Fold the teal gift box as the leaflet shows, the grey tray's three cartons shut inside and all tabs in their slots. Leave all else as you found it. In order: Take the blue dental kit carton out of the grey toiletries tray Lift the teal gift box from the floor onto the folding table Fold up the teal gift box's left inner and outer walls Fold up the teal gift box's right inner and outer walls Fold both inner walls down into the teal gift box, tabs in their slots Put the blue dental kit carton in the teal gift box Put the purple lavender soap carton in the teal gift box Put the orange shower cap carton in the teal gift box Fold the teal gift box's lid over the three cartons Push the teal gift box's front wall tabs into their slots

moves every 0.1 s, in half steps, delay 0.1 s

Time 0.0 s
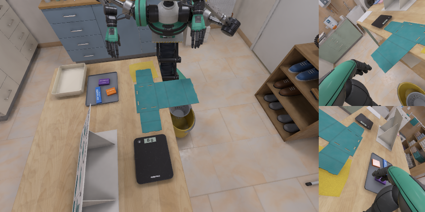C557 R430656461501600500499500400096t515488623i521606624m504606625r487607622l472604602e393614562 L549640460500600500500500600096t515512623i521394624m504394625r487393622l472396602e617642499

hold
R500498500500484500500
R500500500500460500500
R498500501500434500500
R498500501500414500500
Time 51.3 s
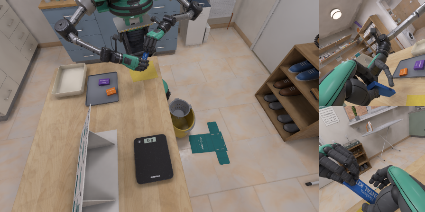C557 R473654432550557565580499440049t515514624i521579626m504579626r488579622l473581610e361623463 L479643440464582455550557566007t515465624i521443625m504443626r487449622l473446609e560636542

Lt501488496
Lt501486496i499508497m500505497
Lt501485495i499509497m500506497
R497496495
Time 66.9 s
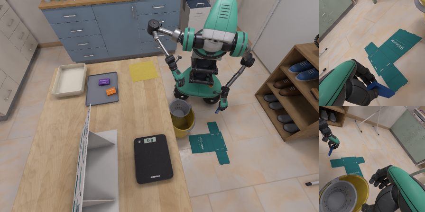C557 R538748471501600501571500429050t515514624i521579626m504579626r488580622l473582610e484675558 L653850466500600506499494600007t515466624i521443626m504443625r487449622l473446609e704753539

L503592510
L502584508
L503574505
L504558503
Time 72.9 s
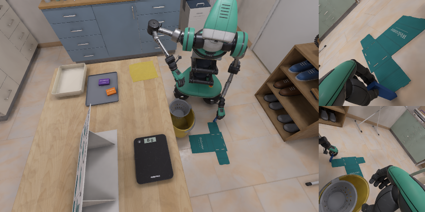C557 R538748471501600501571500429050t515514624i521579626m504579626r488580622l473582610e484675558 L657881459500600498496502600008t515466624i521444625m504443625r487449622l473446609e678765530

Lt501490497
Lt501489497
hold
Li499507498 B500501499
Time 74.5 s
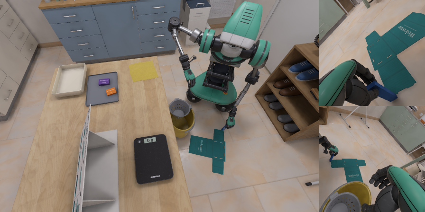C557 R562748470500600501553500415050t515514624i521579626m504579626r488580622l473582610e528675567 L675881430499600498519502598007t515465624i521443625m504443625r487449622l473446609e711765496

Lt503482494i499511496m500506498
Lt503481493i499512495m500507497
Lt503482494
Lt502484495i500512496
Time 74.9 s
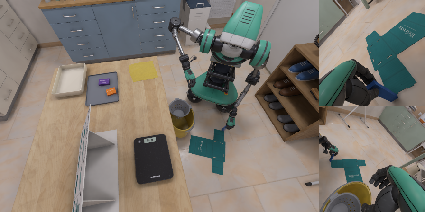C557 R562748470501600501553500415050t515514624i521579626m504579626r488580622l473582610e529675567 L675881430500600498520502598007t515465624i520443625m504443625r487449622l473446609e711765495

hold
Lt502486495i500510496m501506497
Lt501488496m501505498
Lt501490497i500508497
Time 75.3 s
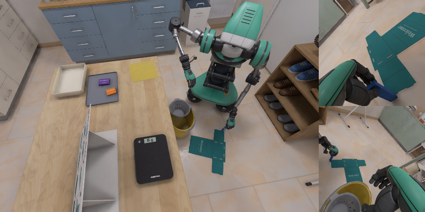C557 R562748470501600501553500415050t515514624i521579626m504579626r488580622l473582610e529675567 L675881430500600498520502598007t515465624i521443625m504443625r487449622l473446609e711765495

Lm500504498
Lt501489496 B500501499
B501509494
B504522484
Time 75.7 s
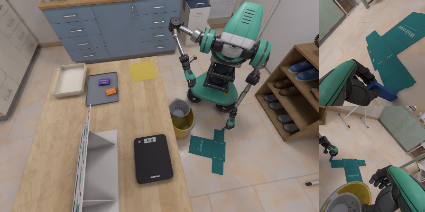C557 R562748470501600500552500415050t515514624i521579626m504579626r488580622l473582610e530675567 L675881429500600497520502598007t515466624i521443625m504443625r487449622l473446609e712765495

Lt501486496i499509497m500505498 B507536474
Lt502484495i499511496m500506498 B509547466
Lt502483495 B510554459
Lt502485495 B512558455
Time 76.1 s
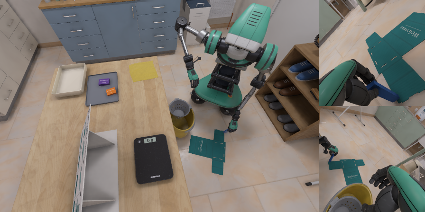C557 R571748469501600500544500410050t515514624i521579626m504579626r488580622l473582610e548675569 L679881417499600498529502596007t515465624i521443626m504443626r487449622l473446609e722765479

Lt501486495i499510496 B512559456
Lt501488496m501505497 B511556459
Lt501490497i500508497 B509548464
Lt501490497m500504498 B507537472
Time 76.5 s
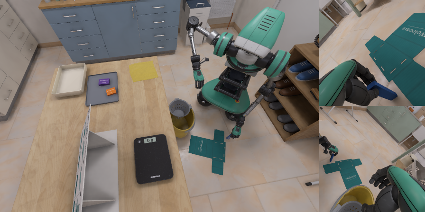C557 R581748466501600501532500405050t515514624i521579626m504579626r488580622l473582610e570675568 L683881402499600498541502591007t515466624i520443625m504444625r487449622l473446609e732765458

Lt501489497 B504524482
Lt501488496 B502512491
B502511492
B504521484
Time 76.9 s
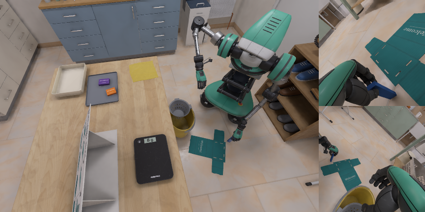C557 R584748465501600500528500404050t515514624i521579626m504579626r488580622l473582610e577675567 L683881397499600498545502589007t515466624i521444625m504443625r487449622l473446609e735765451

B507535474
B510546466
B512554459
B513558455
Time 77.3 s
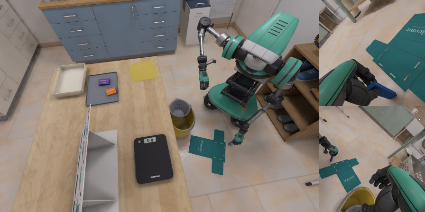C557 R591748462501600500519500402050t515514624i521579626m504579626r488580622l473582610e595675564 L683881384499600498553503585007t515466624i521444625m504443625r487449622l473446609e740765433

B513558454
B513555457
B511548463
B508537472
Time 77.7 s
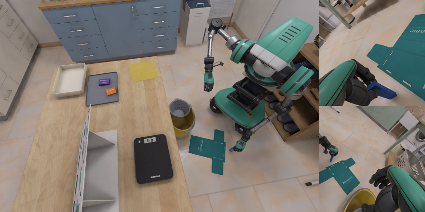C557 R600748456501600500507500400050t515514624i521579626m504579626r488580622l473582610e616675558 L681881368498600498563502577007t515466624i521444625m504443625r487449622l473446609e744765409

B504524482
hold
hold
hold
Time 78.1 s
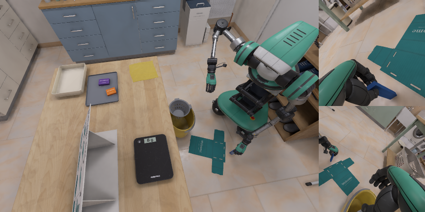C557 R602748455501600500503500400050t515514624i521579626m504579626r488580622l473582610e621675556 L681881364498600498566502575007t515466624i521444625m504443625r487449622l473446609e744765403

hold
hold
hold
hold
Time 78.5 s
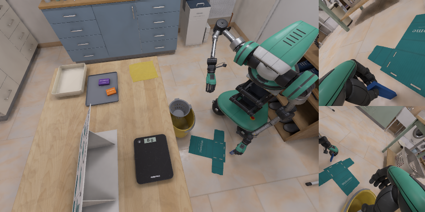C557 R602748455501600500503500400050t515514624i521579626m504579626r488580622l473582610e621675556 L681881364498600498566502575007t515466624i521444625m504443625r487449622l473446609e744765403

L500492500t501487496i499508497
L502486504
L501484513500502500500
L499484523
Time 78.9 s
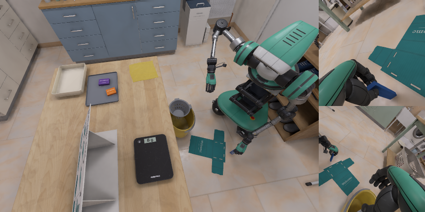C557 R602748455501600500503500400050t515514624i521579626m504579626r488580622l473582610e621675556 L681879366498600498566502575007t515466624i521444625m504443625r487449622l473446609e747765403

L500488537502504499500
L498492547502506499500
L499494553502506499500
L499492553502504499500
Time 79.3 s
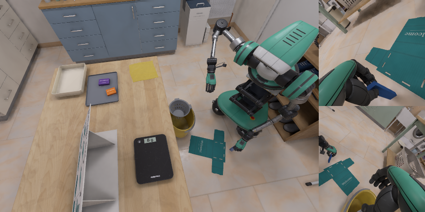C557 R602748455501600500503500400050t515514624i521579626m504579626r488580622l473582610e621675556 L681877375499600499568501573007t515466624i521444625m504443625r487449622l473446609e751764407

L500492546501504497500
L499494535502504499500
L499498519
hold
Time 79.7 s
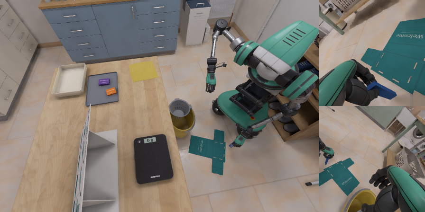C557 R602748455501600500503500400050t515514624i521579626m504579626r488580622l473582610e621675556 L681876382500600500570500571007t515466624i521444625m504443625r487449622l473446609e753763410

hold
hold
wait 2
B499498502
B496490508
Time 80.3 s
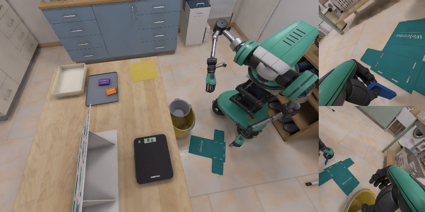C557 R602748455501600500504500400050t515514624i521579626m504579626r488580622l473582610e621675556 L681876383500600500570500571007t515466624i521444625m504443625r487449622l473446609e753763410

B492478517
B489467525
B487458531
Lt500487496m501504498 B485453535
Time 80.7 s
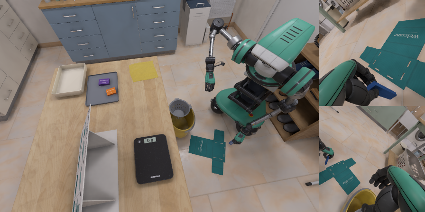C557 R599748460501600500510500401050t515514624i521579626m504579626r488580622l473582610e611675562 L683876393500600500565500576007t515466624i521444625m504443625r487449622l473446609e753763425

B484450537
B484451537
B485455534
L500500500 B487461529
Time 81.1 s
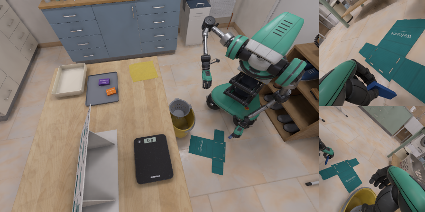C557 R594748467501600500521500402050t515514624i521579626m504579626r488580622l473582610e596675569 L685876409500600500557500582007t515466624i521444625m505443625r487449622l473446609e751763449

Lt501486495 B490470522
B494482514
B498491507
Lt501486495i500509497m500505498 B500489508
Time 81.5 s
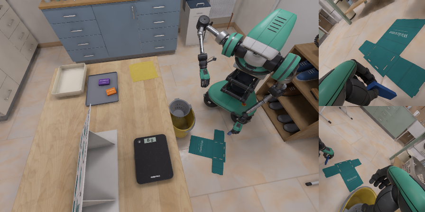C557 R592748469501600500526500403050t515514624i521579626m504579626r488580622l473582610e588675572 L685876416500600500553500585007t515465624i521443625m505443625r487449622l473446609e749763459

Lt501485495 B501478515
B502463524
B503452532
Lt501486496 B504444538
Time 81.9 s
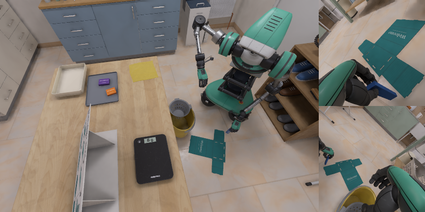C557 R584748470501600500532500405050t515514624i521579626m504579626r488580622l473582610e573675572 L680876423500600500547500588007t515465624i521443625m504443625r487449622l473446609e741763470

B505440541
B505440541
Lt501488496i499508497 B505444538
Lt501489496i499507497 B504452533
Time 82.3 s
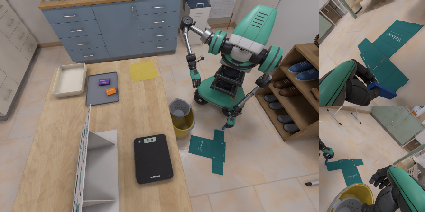C557 R569748470501600500543500410050t515514624i521579626m504579626r488580622l473582610e547675570 L670876434500600500536500593007t515466624i521444625m504443625r487449622l473446609e726763488

Lt501490497 B503463525
Lt501489497m500504499 B501476516
Lt501486495m500504498
Li500508497
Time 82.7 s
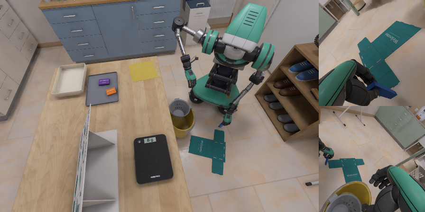C557 R563748469501600500548500412050t515514624i521579626m504579626r488580622l473582610e536675568 L666876439500600500531500595007t515466624i521444625m504443626r487449622l473446609e719763496

Lm500505498
hold
Lt501485495i499509497
Lt502484495i499510497m500506497
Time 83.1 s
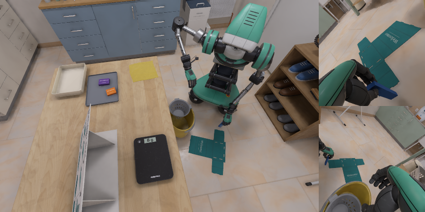C557 R563748469501600501548500412050t515514624i521579626m504579626r488580622l473582610e536675568 L666876439500600500531500595007t515465624i521443625m504443626r487449622l473446609e719763496

hold
Lt501485495i499509496
Lt501487496i499508497m501505498
Lt501488496
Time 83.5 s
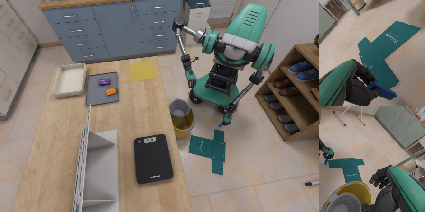C557 R563748469501600501548500412050t515514624i521579626m504579626r488580622l473582610e536675568 L666876439500600500531500595007t515465624i521443625m504443625r487449622l473446609e719763496

L500502500i500507497
L503508496496500500500m500504498
L501516493493500499500t501489497e483506494
L501520493493500499500t501487496i499508498m500505498e482508485
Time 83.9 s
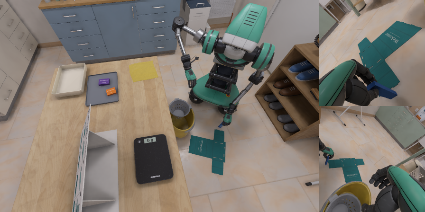C557 R563748469501600501547500412050t515514624i521579626m504579626r488580622l473582610e536675568 L666878438500600498531502595007t515466624i521443625m504443625r487449622l473446609e717764495

L501518490t501485495i499509497e483506482
L501514493497500499500e487504484
L500508491m500506497r500501500l500501500
L499506489t502486496
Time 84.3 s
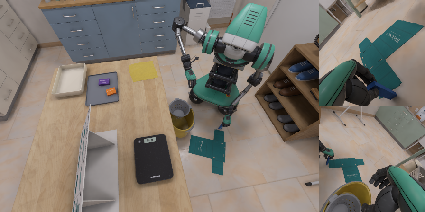C557 R563748469501600501547500412050t515514624i521579626m504579626r488580622l473582610e536675568 L666881436501600495531505595007t515466624i521444625m504443625r487449622l473447609e714765492

L497502486
L497500486t501487496i500508497m500505498
L500500484500502500500t501488496
L503500485500504500500i500507498
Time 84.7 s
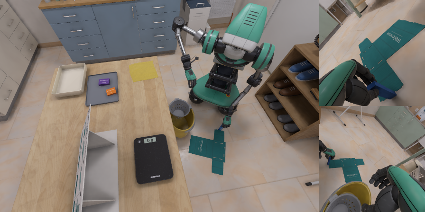C557 R563748469501600501547500412050t515514624i521579626m504579626r488580622l473582610e536675568 L666881432500600495532505595007t515466624i521444625m504443625r487449622l473447609e712765490

L507500487500506500500t501489497
L507500487500506500500
L505500488500506500500t501490497
Lt501491497
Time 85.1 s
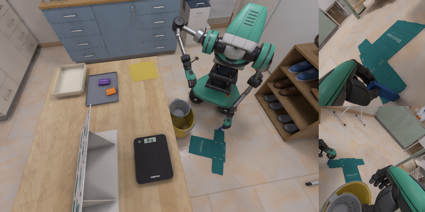C557 R563748469501600501547500412050t515514624i521579626m504579626r488580622l473582610e536675568 L667881430500600495536504593007t515465624i521443626m504443626r487450622l473447609e713765488

hold
L502500499t500492498i499507498m501505498
Lt500491498
L500500500t500489497i499508497
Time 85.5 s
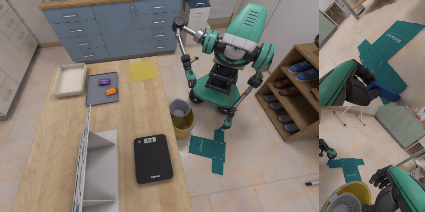C557 R563748469501600501547500412050t515514624i521579626m504579626r488580622l473582610e536675568 L667881430500600495536504593008t515466624i521443626m505443626r487450622l473447609e714765487

L497500504497498499500t500490497i499507497
L497500506495496498500t500491498m500504498
L496498509495494498500t500492498i500506498
L494498510495494498500
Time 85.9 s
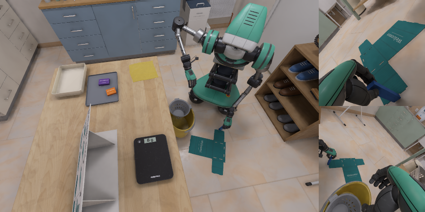C557 R563748469501600501548500412050t515514624i521579626m504579626r488580622l473582610e536675568 L667881431501600493534506594008t515466624i520443626m505443626r487450622l473447609e713766489

L495500507
L497498504497498499500t500493498
L501498497497498499500i500505498
L504498491497500499500
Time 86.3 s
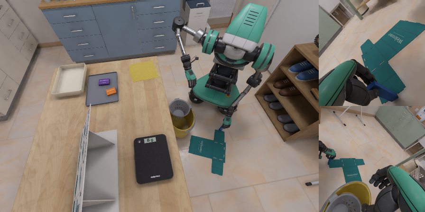C557 R563748469501600501548500412050t515514624i521579626m504579626r488580622l473582610e536675568 L666881432502600491532508594008t515466624i521443626m505443626r487450622l473447609e712766489

L504500486500502500500t500494498
L506500485500504500500t501493498
L506498485t501491497
L506498490500502500500t501489497i499506498
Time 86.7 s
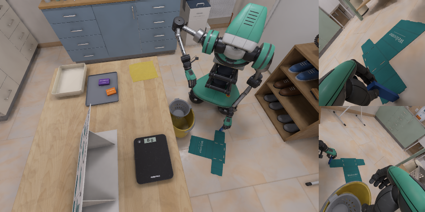C557 R563748469501600501547500412050t515514624i521579626m504579626r488580622l473582610e536675568 L667881429502599490534509594008t515466624i521443625m505443626r487450622l473447609e712766487

L502500495t501488497i499507498
Li499508498m500505498
Lt501488496
Lt500490497i500508497
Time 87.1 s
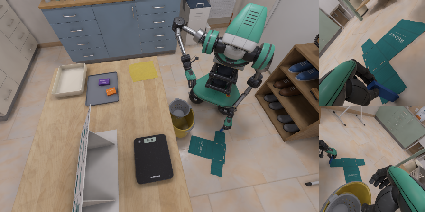C557 R563748469501600501547500412050t515514624i521579626m504579626r488580622l473582610e536675568 L668881428502600490534508594007t515465624i520443626m504443626r487450622l473447609e712766487

Lt500493498i500506498m500504498 B500501499
Lt500495498i500505498 B502508494
Lt500495499i500504499m500503499 B506521486
Lt500495499 B510535476
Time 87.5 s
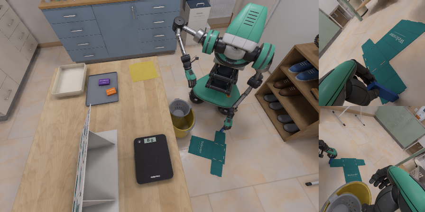C557 R564748469501600500546500411050t515514624i521579626m504579626r488580622l473582610e539675568 L668881425502599490536509593008t515467624i521443626m504443626r487450622l473447609e714766483

Lt500492498i500505499 B514546468
Li500505498 B517553463
Lt500494498m500503498 B518557460
Lt500496499i499503498 B517557460
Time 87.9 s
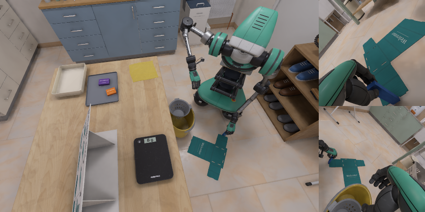C557 R574748463501600500536500407050t515514624i521579626m504579626r488580622l473582610e559675565 L672881410501600490545508589008t515466624i521443626m504443626r487450622l473447609e724766462

L500498500i499503499 B516553463
Lt501492498i499505498 B514545469
Lt502488497i500506498m500504498 B510534476
Li500506498 B506521486
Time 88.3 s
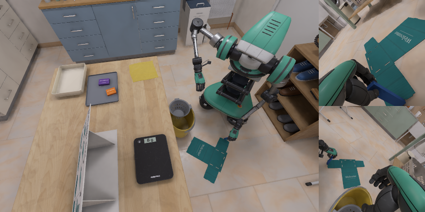C557 R581748458501600501527500404050t515514624i521579626m504579626r488580622l473582610e576675560 L674881395500600491554508584008t515466624i521443625m504443625r487450622l473447609e730766443

hold
Lt501490497
Lt501491497
hold
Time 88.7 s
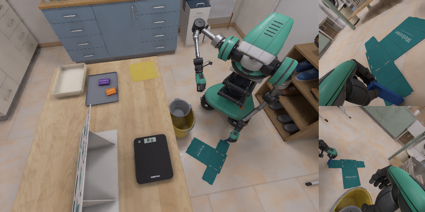C557 R582748457501600500526500404050t515514624i521579626m504579626r488580622l473582610e577675560 L674881394500600490554508584008t515466624i521443626m504443625r487450622l473447609e731766441

Lt501492497i500506498
Lt501490497
Lt501488497i500507498
Lt501486496i499508497m500505498
hold
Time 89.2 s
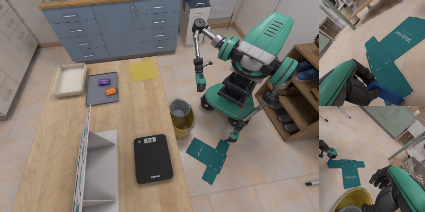C557 R582748457501600500526500404050t515514624i521579626m504579626r488580622l473582610e577675560 L674881394500600490554508584008t515466624i521443626m504443625r487450622l473447609e731766441

Lt501488496
L500500500500502500500t501489497i500507498m501505498
L500498500500506500500
L498498501500510500500t501490497
L498500501500512500500i499506498m500504498
